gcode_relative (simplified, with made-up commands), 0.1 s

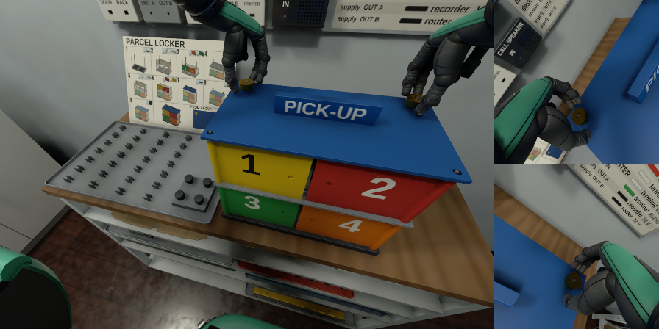R 513 -161 291, -1 -1 -100, 100 -2 -1, 43, tips 15 18 125, 24 76 126, 6 76 126, -10 40 66, -21 39 59. L 517 135 291, -1 0 -100, -88 48 0, 44, tips 15 -17 124, 24 -76 125, 6 -76 125, -10 -40 66, -21 -39 59. Base. Head 15 40. Camera 142 23 478, 64 20 -74, 26 -96 -4

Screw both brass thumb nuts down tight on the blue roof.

T1 G91 G1 X0.4 Y0.2 Z0.1 A0.1 B0.1 C10.9 S43.3
T2 G91 G1 X0.1 Y0.3 Z0.0 A0.2 B-0.1 C10.6 S44.4
